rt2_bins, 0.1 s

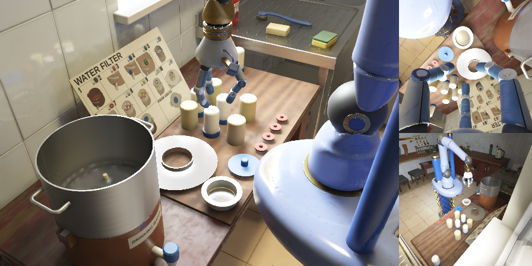R 344 102 323, 1 1 -100, 85 52 2, 49, tips 0 -33 147, 28 16 147, -28 16 147. Base. Camera -144 671 805, 54 -57 -62, -73 -68 -1

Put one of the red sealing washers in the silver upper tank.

0 128 114 121 129 129 123 168 128 128 128 128 128 128 128 128 128 128 128 128
